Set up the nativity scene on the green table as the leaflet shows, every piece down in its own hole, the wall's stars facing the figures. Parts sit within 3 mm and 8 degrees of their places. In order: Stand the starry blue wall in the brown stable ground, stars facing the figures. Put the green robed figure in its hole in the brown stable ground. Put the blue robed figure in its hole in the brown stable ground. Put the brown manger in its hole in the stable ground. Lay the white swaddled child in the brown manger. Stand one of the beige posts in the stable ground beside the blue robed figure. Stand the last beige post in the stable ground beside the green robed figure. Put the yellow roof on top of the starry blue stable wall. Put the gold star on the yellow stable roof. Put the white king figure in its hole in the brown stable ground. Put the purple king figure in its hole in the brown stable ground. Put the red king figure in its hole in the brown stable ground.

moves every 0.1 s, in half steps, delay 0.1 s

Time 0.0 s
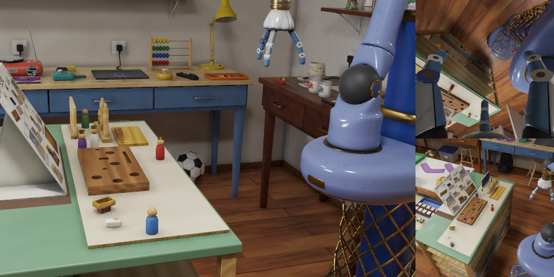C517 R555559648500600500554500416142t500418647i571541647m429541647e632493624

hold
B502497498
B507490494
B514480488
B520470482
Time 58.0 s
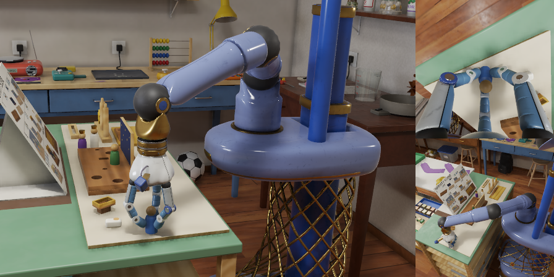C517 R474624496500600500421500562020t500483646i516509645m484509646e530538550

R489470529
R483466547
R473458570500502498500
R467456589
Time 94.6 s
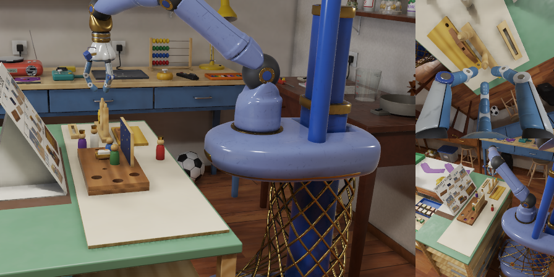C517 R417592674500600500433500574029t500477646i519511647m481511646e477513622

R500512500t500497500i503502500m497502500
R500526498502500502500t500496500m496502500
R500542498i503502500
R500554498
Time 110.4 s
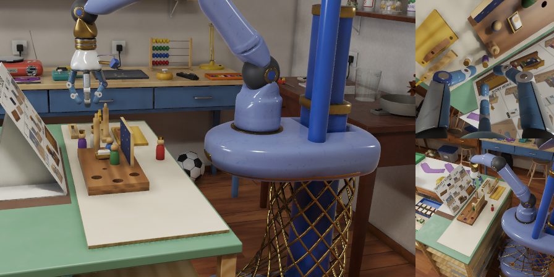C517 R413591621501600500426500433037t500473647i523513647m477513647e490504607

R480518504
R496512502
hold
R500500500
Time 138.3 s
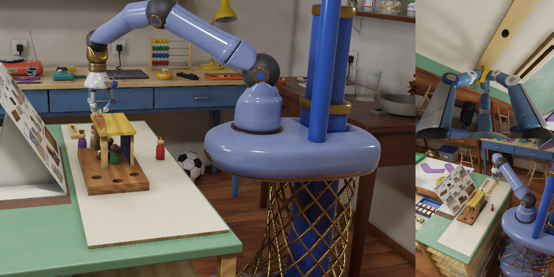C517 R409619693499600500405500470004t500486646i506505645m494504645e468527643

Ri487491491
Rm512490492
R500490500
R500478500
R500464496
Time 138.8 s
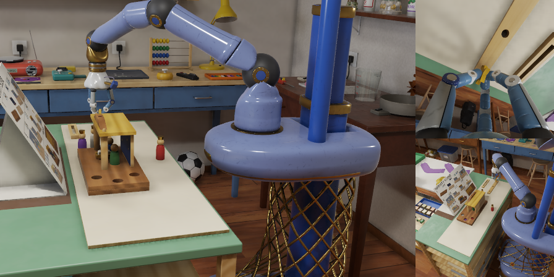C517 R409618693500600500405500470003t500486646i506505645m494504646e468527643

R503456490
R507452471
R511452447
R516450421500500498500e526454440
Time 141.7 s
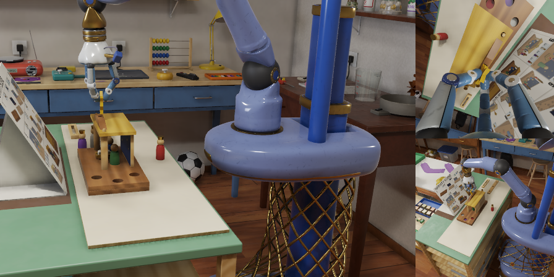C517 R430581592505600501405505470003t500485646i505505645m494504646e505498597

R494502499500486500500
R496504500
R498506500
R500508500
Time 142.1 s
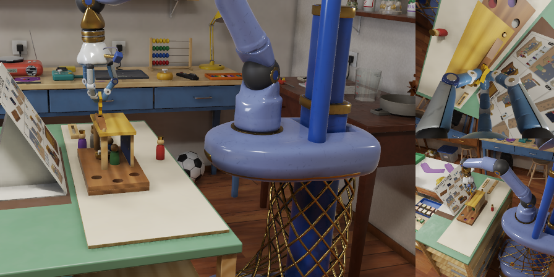C517 R429582591505600502407505463003t500485646i505505645m494504646e504498597

R500510502
R500512502
R500512500
R500512500
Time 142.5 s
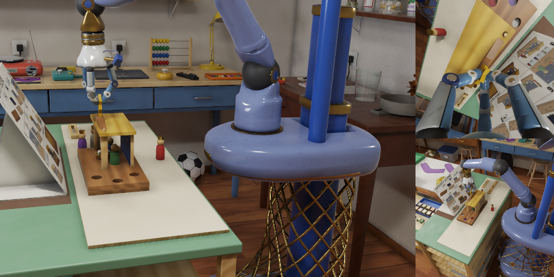C517 R429584592505600502407505463003t500485646i505505645m494504646e504499597

R500510500
R500510500
R500510498t501514493m509489493
R498510498
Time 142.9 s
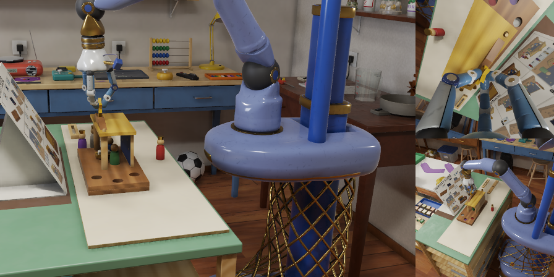C517 R429586592505600502407505463003t500485646i505504645m494504646e503499596

R498508500
hold
R500504500
hold
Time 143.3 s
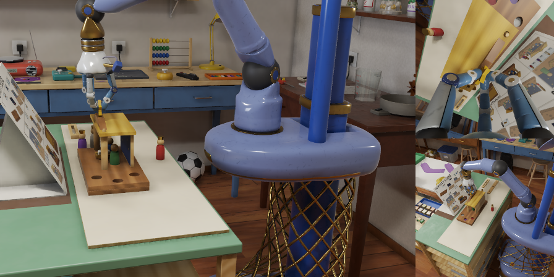C517 R428587591505600502407505463003t500485646i505504645m493503646e502500596

hold
R500502500t501509496i494494496m506493496
R500500500t500502499i499499499m501498499
Rt500499500i501500500m499500500
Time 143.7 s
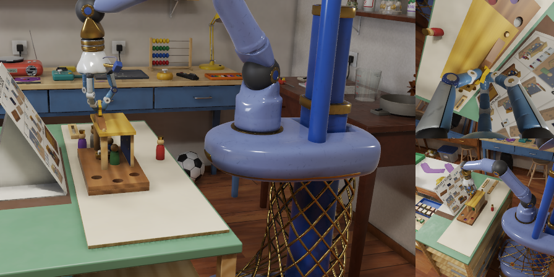C517 R428587591505600502407505463003t500485646i503505644m494503646e502500596

R500498500t500499500i501501500m499501500
Rt500499500i502501500m498501500
Rt500498500i502501500m498501500
Rt500493500i510504501m491505500
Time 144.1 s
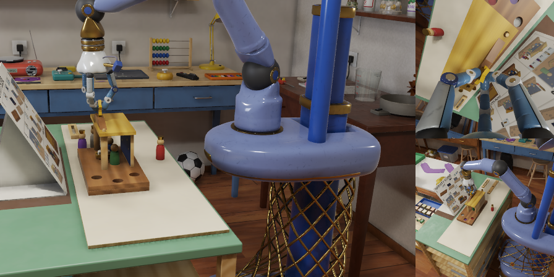C517 R428587591505600502407505463007t500483647i505506644m492505646e503499596

R500500500t500488499i516507501m486508500
Rt500492500i514506502
Rt500497500i509504501
R500498500i506502501m496502501
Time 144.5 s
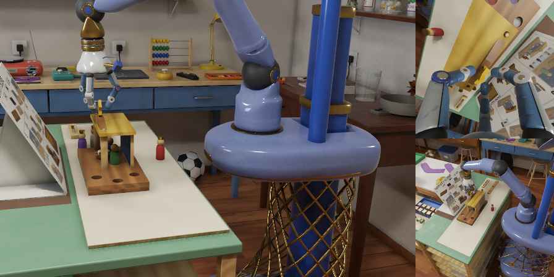C517 R428587591505600502407505463033t500472646i519512646m479512646e503499596

R500484500t500499500i505502500m497502500
R500468502i503501500
R500454504500498500500m498501500e510492503
R497450512500496500500
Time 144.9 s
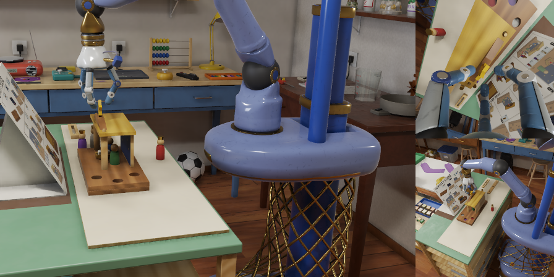C517 R428583592505600501407505463040t500472647i524514646m476514646e503499597

R493462529500492500500
R487482553500488502500
R478510578498482502500
R473534594498478502500
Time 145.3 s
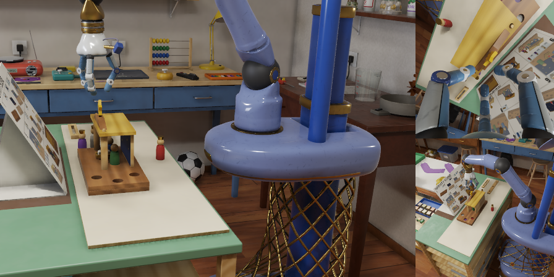C517 R426577599503600501410504457041t500471647i524514646m475514646e504497600

R469554606498476502500
R469562609500476504500
R474568604500476504500
R477572594500478504500e455526526
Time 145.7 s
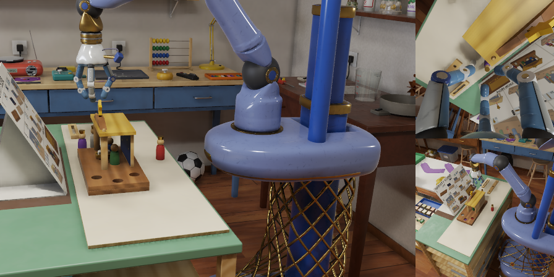C517 R420588621502600500419502442041t500471647i524514646m475514646e496499607

R481576570500484504500e458528518
R485572547500490504500e463526512
R493558525500494502500
R499542510
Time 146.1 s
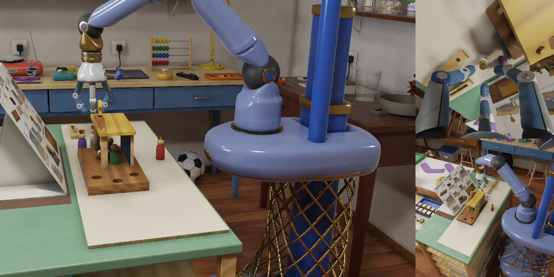C517 R417603634501600499425500434041t500471647i524514646m475514646e487504611

R502522502
hold
hold
hold
hold
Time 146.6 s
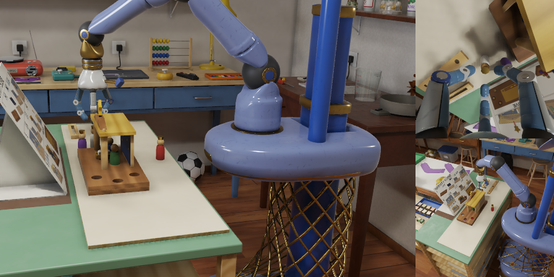C517 R417607635500600499426500433041t500471647i524514646m475514646e485506612

R500510498
R500522498500500502500
R500534500
R500544502
R500552502502500500500
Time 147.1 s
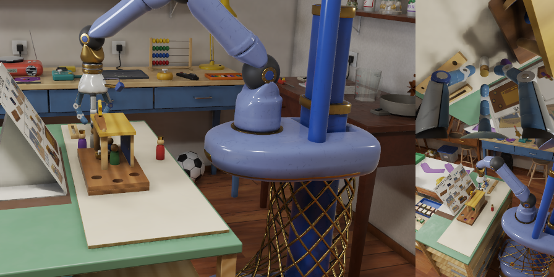C517 R417611635499600499426499433041t500471647i524514646m475514646e484507612

R498550500
R500542498
R500528500
R502514500
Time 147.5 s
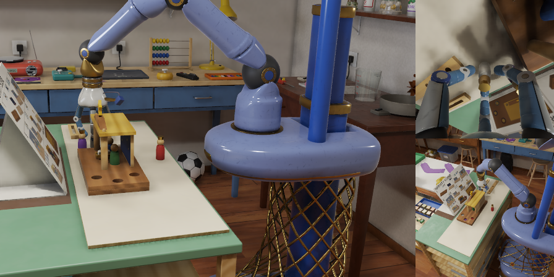C517 R417622635500600500426500433041t500471647i524514646m475514646e479512611

R500504500
hold
hold
Rt500505500i496498500m504498500
Rt500511500i491495500m509495500
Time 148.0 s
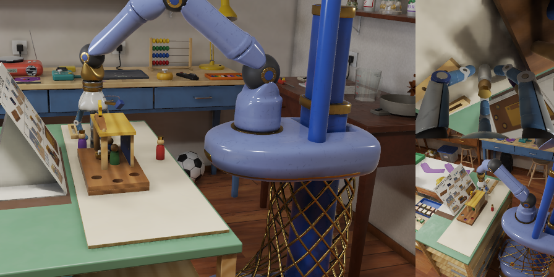C517 R416623635499600500426500433041t500471647i524514646m475514646e479513611

Rt500511500i490494500m510494500
Rt500504498i495497498m505497498
Rt500509496i488493494m512493494
Rt500515492i482490489m518490489
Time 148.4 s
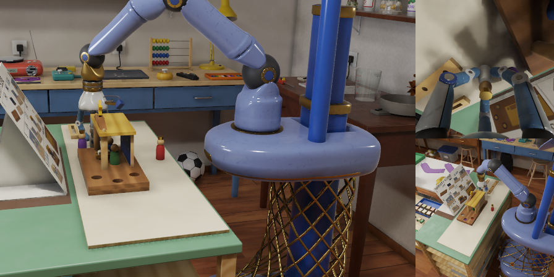C517 R417623635499600500426500433023t500481647i517510647m483510647e479513611

Rt500516493i481489489m519489489
hold
hold
hold
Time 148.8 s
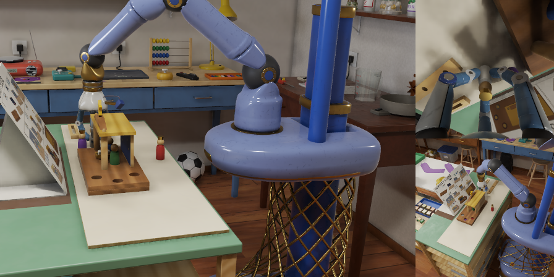C517 R417623635499600500426500433020t500482645i516509645m484509645e479513611

R500486500t500514493
R500470500
R502442498
R502418496
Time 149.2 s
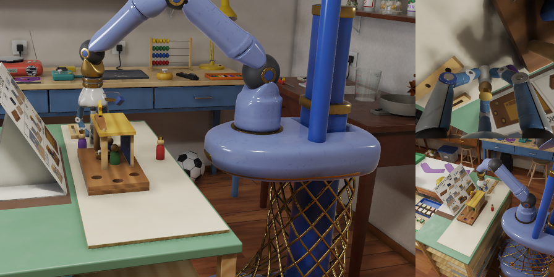C517 R417619635499600500426500433020t500482645i516509645m484509645e480511612

R502394496e540462498
R500382498e540464500
R500378502e540466506
R500386504e533472511
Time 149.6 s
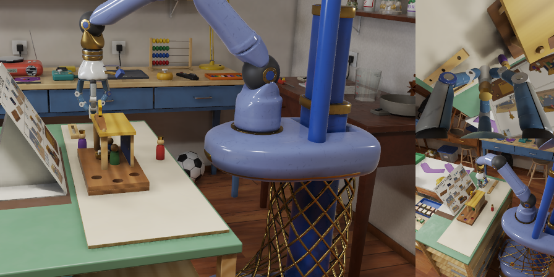C517 R417597634499600500426499433020t500482645i516509645m484509645e488503612

R500410498e523480506
R503430488500502498500
R505450468500508498500
R511462447500512500500
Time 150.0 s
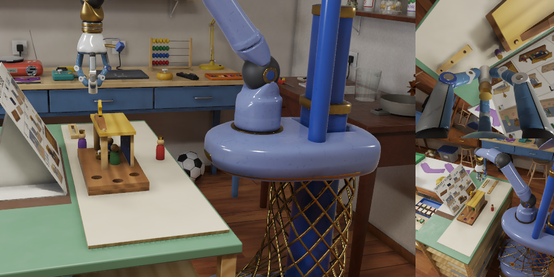C517 R417579633499600500425500434020t500482645i516509645m484509645e494498613

R520472418498518500500
R528476396498522500500
R528482384500526498500
R526488378500526498500
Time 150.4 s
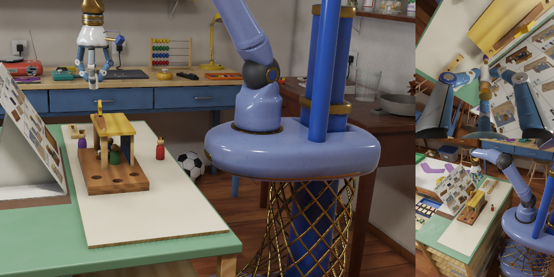C517 R422573615499600500416499445020t500482645i516509645m484509645e501495608

R526494376498528500500e527504454
R529494374498528500500
R529492372498528500500
R527492374498526500500
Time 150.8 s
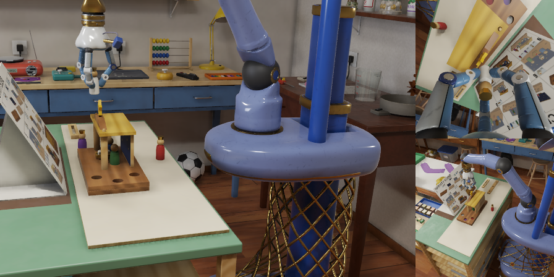C517 R427571589499600500407499463020t500482645i516509645m484509645e507496599

R526496380498526500500
R525502388500524498500
R519510407500520500500
R515520431498516500500
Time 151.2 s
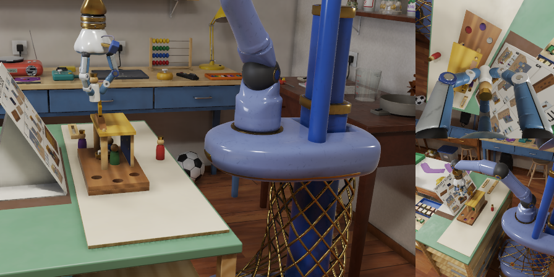C517 R432571564500600501402500480020t500482645i516509645m484509645e509499590

R508534459498510500500
R504550478e500514478
R501574492498502500500e498516478
R500592498
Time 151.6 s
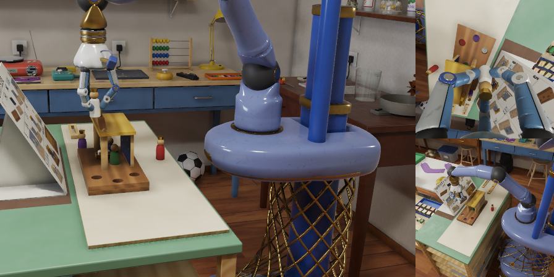C517 R434580556500600500401500486020t500482645i516509645m484509645e509503585

R500612502i482488489m518491490
R500620504
R500610502
R498592502
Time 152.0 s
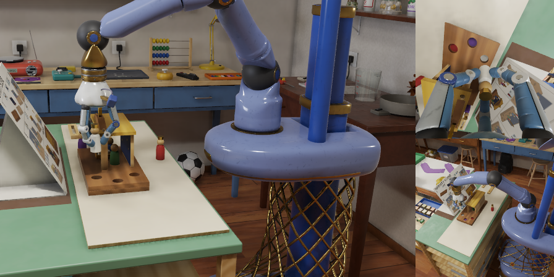C517 R434603557500600500401500487020t500482645i516509645m484509645e506508580

R500566502
R502542502
R502518502
hold
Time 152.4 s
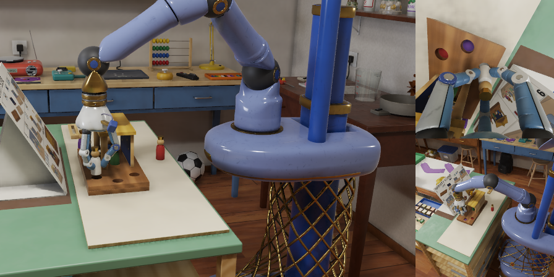C517 R434616557500600500401500487020t500482645i516509645m484509645e502513577

hold
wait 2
R502502500
R502506500
R502508498i481490489m517490490
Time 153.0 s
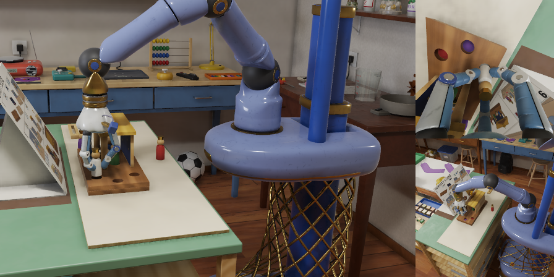C517 R434616557500600499401500487020t500482645i516509645m484509645e502513577

R502508500
R502508500
R500510500
R500510500e501510490
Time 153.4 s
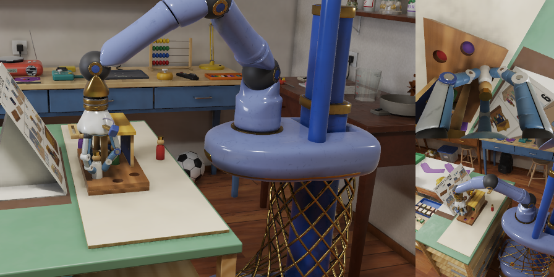C517 R434618557500600499401499487020t500483645i516509645m484509645e502514576

R500512498e501510490
R500512498
R500510500
R500510500
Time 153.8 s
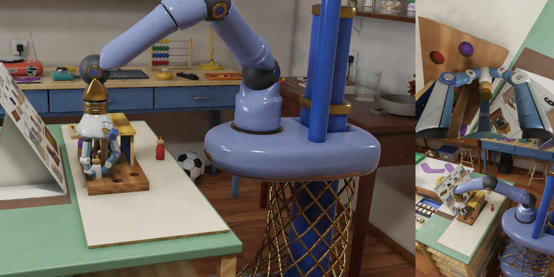C517 R434620557500600499401500487020t500483645i516509645m484509645e502515575

R500508500
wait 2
R500504500t500511496i486491493m514493494
R500502498t500504498i495497498m505497498
R500500498t500499500i500501500m499500500
R500500500i501501500m499501500
Rt500499500i502501500m499501500
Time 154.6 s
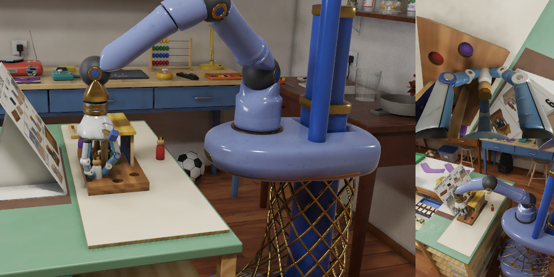C517 R434621557499600499401499487022t500481646i516510646m483509646e501516575

Rt500498500m499501500
Rt500496500i503502500m497502500
hold
Rt500497500i503501500
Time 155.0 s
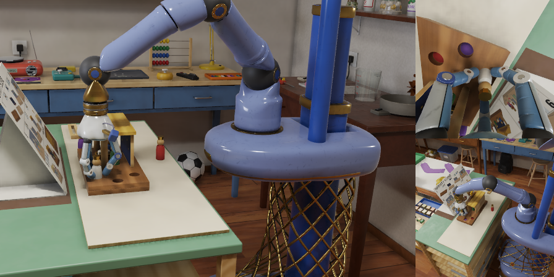C517 R434621557500600499401500487027t500479646i518511646m481510646e501516575

R500496500t500498500i502501500
R500484500t500498501i502501501m499501501
R500468500t500498501m499501501
R502438500
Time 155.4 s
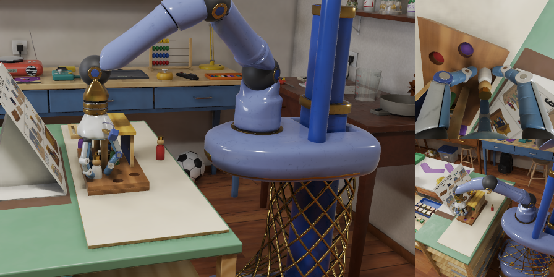C517 R434620557500600499401499487033t500475646i521512646m479512646e502515575

R502410500t500499500i501500500m499501500
R502388500
R500380500
R498390502
